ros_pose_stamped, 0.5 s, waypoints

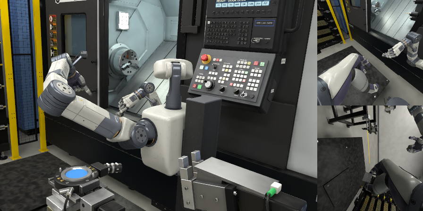R 527 -102 380, 66 23 -72, -35 94 -2, 15, tips 14 27 124, 14 69 125, 6 45 62, -10 43 56, -22 42 50. L 448 180 550, -27 -52 -81, -91 41 4, 43, tips 16 -7 124, 15 -86 125, 6 -44 74, -10 -40 66, -21 -39 60. Camera -720 964 830, 65 -73 -24, -74 -67 5
right_pose: {position: {x: 0.5273, y: -0.1015, z: 0.3802}, orientation: {x: -0.167, y: 0.912, z: 0.056, w: 0.370}}
right_gripper: {position: 0.0150}
right_thumb: {thumb_x: 0.0144, thumb_y: 0.0272, thumb_z: 0.1239}
right_index: {index_x: 0.0144, index_y: 0.0693, index_z: 0.1251}
right_middle: {middle_x: 0.0064, middle_y: 0.0449, middle_z: 0.0623}
right_ring: {ring_x: -0.0102, ring_y: 0.0430, ring_z: 0.0558}
right_little: {little_x: -0.0221, little_y: 0.0420, little_z: 0.0504}
left_pose: {position: {x: 0.4476, y: 0.1796, z: 0.5503}, orientation: {x: 0.521, y: -0.796, z: 0.149, w: 0.269}}
left_gripper: {position: 0.0428}
left_thumb: {thumb_x: 0.0155, thumb_y: -0.0070, thumb_z: 0.1242}
left_index: {index_x: 0.0151, index_y: -0.0860, index_z: 0.1250}
left_middle: {middle_x: 0.0061, middle_y: -0.0436, middle_z: 0.0743}
left_ring: {ring_x: -0.0098, ring_y: -0.0400, ring_z: 0.0661}
left_little: {little_x: -0.0213, little_y: -0.0394, little_z: 0.0597}

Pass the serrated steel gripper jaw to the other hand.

right_pose: {position: {x: 0.4862, y: -0.0428, z: 0.4069}, orientation: {x: -0.302, y: 0.883, z: 0.109, w: 0.343}}
right_gripper: {position: 0.0000}
right_thumb: {thumb_x: 0.0176, thumb_y: 0.0601, thumb_z: 0.1101}
right_index: {index_x: 0.0204, index_y: 0.0349, index_z: 0.1110}
right_middle: {middle_x: 0.0064, middle_y: 0.0450, middle_z: 0.0622}
right_ring: {ring_x: -0.0104, ring_y: 0.0433, ring_z: 0.0558}
right_little: {little_x: -0.0213, little_y: 0.0412, little_z: 0.0510}
left_pose: {position: {x: 0.4551, y: 0.1428, z: 0.5170}, orientation: {x: 0.488, y: -0.801, z: 0.168, w: 0.303}}
left_gripper: {position: 0.0313}
left_thumb: {thumb_x: 0.0153, thumb_y: -0.0167, thumb_z: 0.1243}
left_index: {index_x: 0.0151, index_y: -0.0759, index_z: 0.1252}
left_middle: {middle_x: 0.0066, middle_y: -0.0436, middle_z: 0.0711}
left_ring: {ring_x: -0.0098, ring_y: -0.0400, ring_z: 0.0642}
left_little: {little_x: -0.0214, little_y: -0.0394, little_z: 0.0577}
